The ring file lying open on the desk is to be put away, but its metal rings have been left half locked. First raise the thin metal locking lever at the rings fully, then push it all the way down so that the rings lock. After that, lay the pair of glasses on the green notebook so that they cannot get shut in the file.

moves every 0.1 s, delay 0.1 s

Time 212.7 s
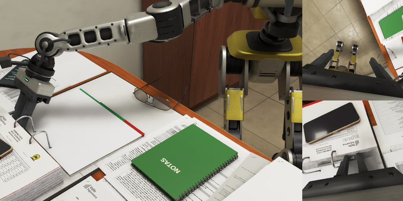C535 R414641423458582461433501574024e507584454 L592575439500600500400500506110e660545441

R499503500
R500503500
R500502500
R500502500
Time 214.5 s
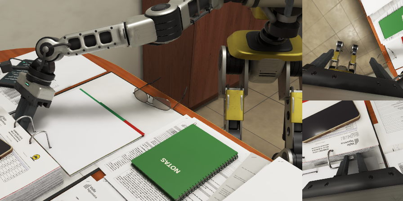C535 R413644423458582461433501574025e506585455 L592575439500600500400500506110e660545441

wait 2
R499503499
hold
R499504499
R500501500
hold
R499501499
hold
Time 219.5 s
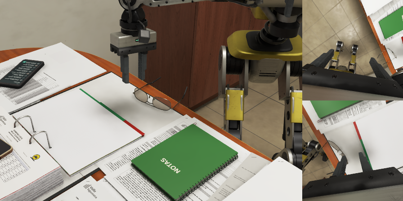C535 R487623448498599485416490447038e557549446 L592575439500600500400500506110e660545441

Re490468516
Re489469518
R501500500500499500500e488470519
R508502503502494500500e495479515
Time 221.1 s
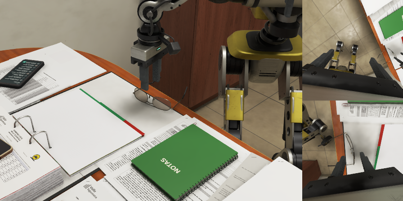C535 R498630453500600500442500418044e559535454 L592575439500600500400500506110e660545441

R500500500
hold
R500502500
R500505500500500500496
R500509500
R500512501500500500496
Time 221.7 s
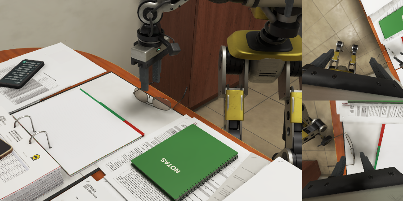C535 R498632453500600500442500418040e558536453 L592575439500600500400500506110e660545441

R500515500
R499517500500500500496
R500517500
R500517501500500500497
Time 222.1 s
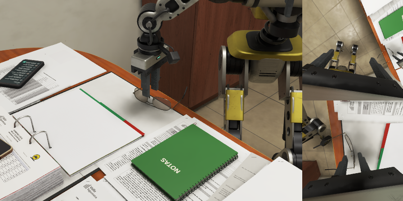C535 R498639453500600501442500418032e555539451 L592575439500600500400500506110e660545441

R500516501
R500514500e492503498
R500510500
R500506500
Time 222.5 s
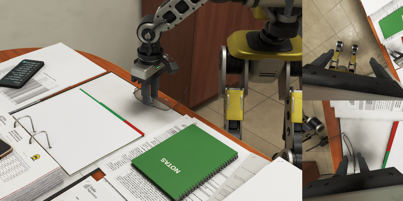C535 R498645454500600501442501418029e551541450 L592575439500600500400500506110e660545441

hold
hold
hold
R500500500500500500497
hold
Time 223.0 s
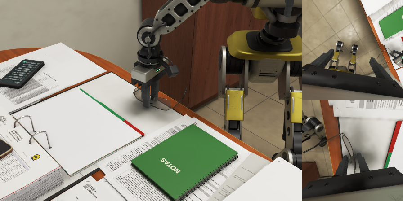C535 R498646454500600501442500418029e551542450 L592575439500600500400500506110e660545441

R500500500500500500497
hold
R500500500500500500497
hold
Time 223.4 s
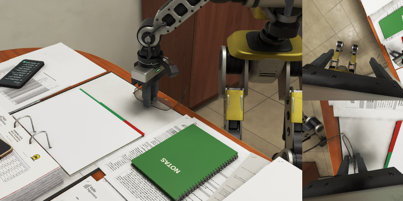C535 R498646454500600501442500418020e551542450 L592575439500600500400500506110e660545441

R500500500500500500497
hold
R500500500500500500497
hold
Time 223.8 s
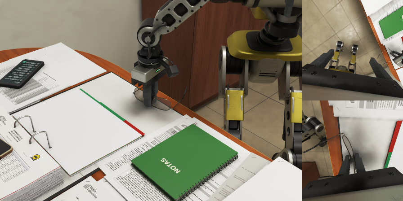C535 R498646454500600501442500418014e551542450 L592575439500600500400500506110e660545441

R500500500500500500497
hold
R501500500500500500497
hold
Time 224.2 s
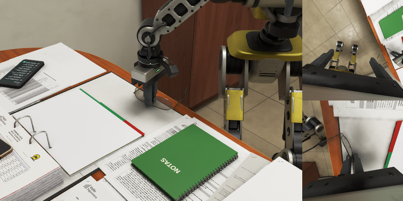C535 R498646454500600501442500418006e551542450 L592575439500600500400500506110e660545441

R500500500500500500497
hold
hold
hold
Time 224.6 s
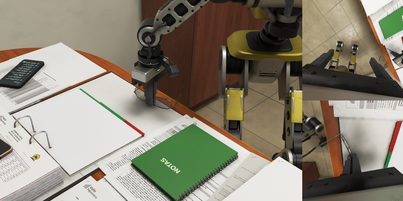C535 R498646454500600501442500418003e551542450 L592575439500600500400500506110e660545441

hold
R500500500500500500507
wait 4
R500496500
R500492500
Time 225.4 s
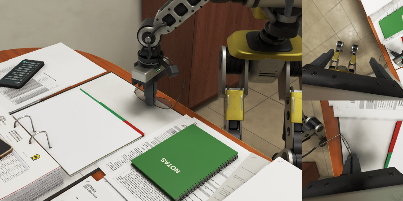C535 R498646454500600501442500418004e551541450 L592575439500600500400500506110e660545441

R500490500
R500489499
R501488497
R501488495
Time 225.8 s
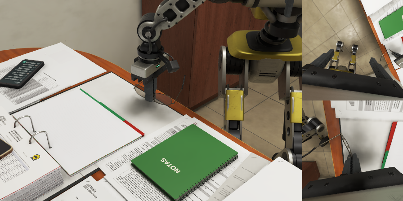C535 R498641453500600500442500418004e554539451 L592575439500600500400500506110e660545441

R501488493500501501500
R501487490499502501500
R502487487499502500500
R502487485499502500500
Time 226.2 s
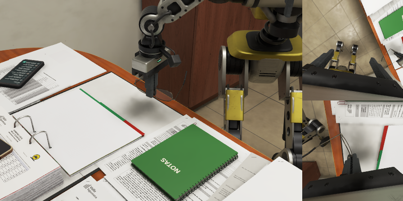C535 R499636450499600500441499419004e558538452 L592575439500600500400500506110e660545441

R502488481499502501500
R503488478499503501500
R503490475499504501500
R503491472499504501500e504499501
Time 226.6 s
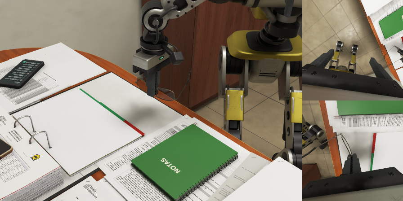C535 R500631441498600499437497422004e563539452 L592575439500600500400500506110e660545441

R504492470499504501500e500495503
R505492469498504501500e502499501
R505494467498504501500e500500500
R505496466498504502500e499502498
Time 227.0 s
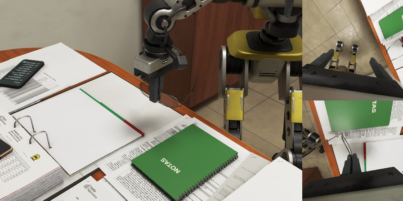C535 R502627428496600497433495426004e564539453 L592575439500600500400500506110e660545441

R503497465498505502500e498505496
R504500465498505501500e495506496
R504502466498505501500e494508495
R504503468498504501500
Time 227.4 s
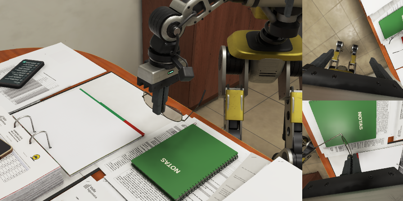C535 R504626412493600495428492431004e562542451 L592575439500600500400500506110e660545441

R504505470498504502500
R503507472498504502500
R503507474499503501500e493512493
R503508477499503501500e489507495
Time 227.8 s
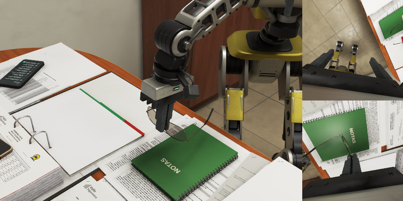C535 R505629399490599493424488436004e561548447 L592575439500600500400500506110e660545441

R502509481498503501500
R502510484
R501510486499502500500
R501511489
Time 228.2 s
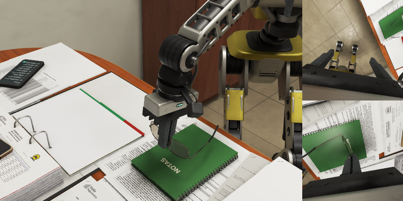C535 R506633391489599492422487439004e558553445 L592575439500600500400500506110e660545441

R501511493500501501500
R501510495
R501510497
R500509498
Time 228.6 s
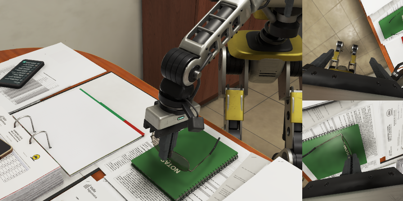C535 R507638388488599492421486440004e557557443 L592575439500600500400500506110e660545441

R500506499
hold
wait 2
R501501499
R501503499
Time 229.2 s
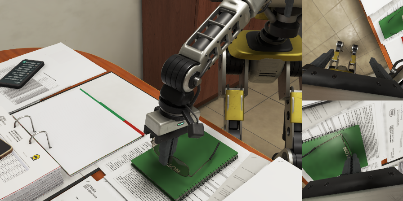C535 R507640388488599492421486440004e557558443 L592575439500600500400500506110e660545441

R501504499
R501503499
R501503499
R501503499
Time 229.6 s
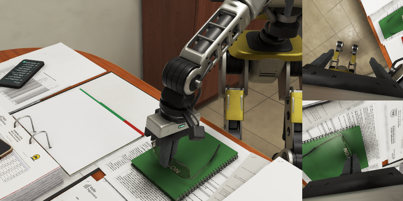C535 R507641387488599492421486440004e557559442 L592575439500600500400500506110e660545441

R500502500
R500502500
hold
R500501500
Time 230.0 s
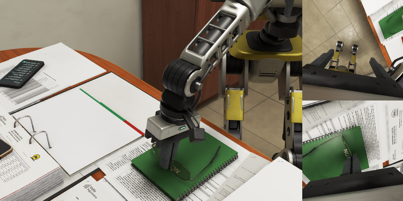C535 R507642387488599492421486440004e557560442 L592575439500600500400500506110e660545441

R499501500
R500501501
R500501501
hold
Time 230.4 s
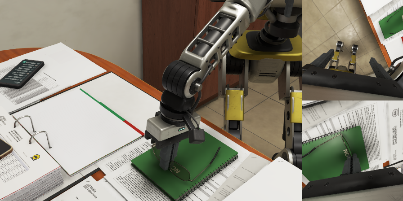C535 R507643387488599492421486440004e557560442 L592575439500600500400500506110e660545441

R500501500500501500500
hold
hold
R500501500500500500514
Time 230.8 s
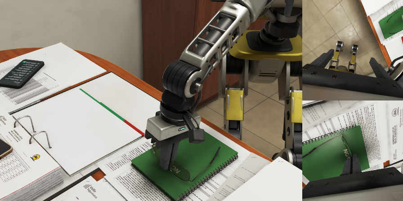C535 R507643387488599492421486441004e557560442 L592575439500600500400500506110e660545441

R500501500500500500512
hold
hold
R500499500500500500513
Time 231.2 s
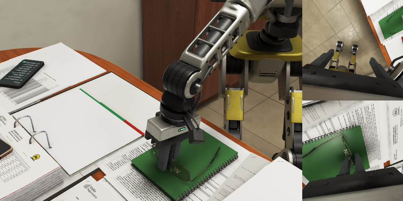C535 R507643387488599492421486441016e557560442 L592575439500600500400500506110e660545441

hold
R500498500
hold
R500498500
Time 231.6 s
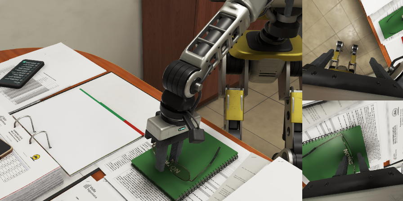C535 R507642387488599492421486441029e557560442 L592575439500600500400500506110e660545441

hold
hold
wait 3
R500495500500500500503
R501489500500500500507
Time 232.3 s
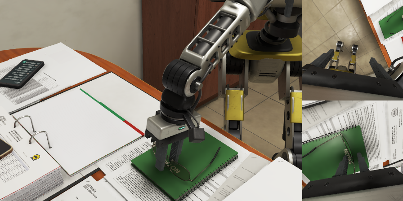C535 R507642387488599492421486441030e557559442 L592575439500600500400500506110e660545441

R501483501
R501479501500500500509
R501473501
R502469502500500500522e500479508
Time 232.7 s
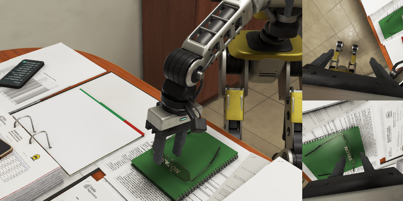C535 R508634388488599492421486441045e559554444 L592575439500600500400500506110e660545441

R504466503e501476510
R506464505500500500521
R509465506
R510467507500500500522
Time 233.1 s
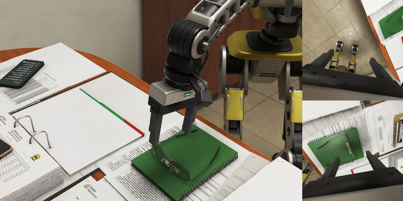C535 R510618389488599492421485441088e561545449 L592575439500600500400500506110e660545441

R509473507e506482511
R507479507
R505485505
R504490503
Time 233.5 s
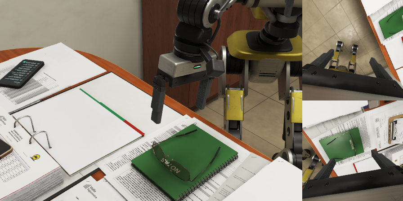C535 R514607392488599492421485441110e564539453 L592575439500600500400500506110e660545441

R502495502
hold
hold
hold
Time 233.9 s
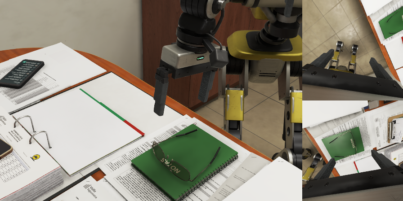C535 R514605393488599492421486441110e565538453 L592575439500600500400500506110e660545441

hold
hold
hold
hold
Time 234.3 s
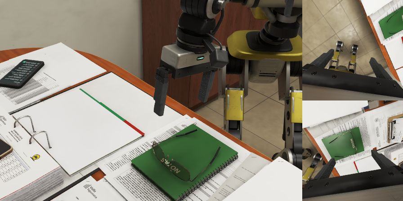C535 R514605393488599492421486441110e565538453 L592575439500600500400500506110e660545441

hold
hold
hold
hold
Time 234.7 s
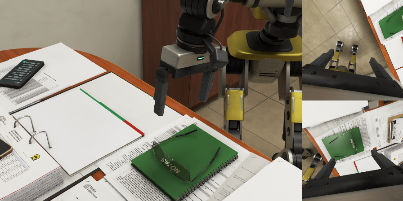C535 R514605393488599492421486441110e565538453 L592575439500600500400500506110e660545441

done
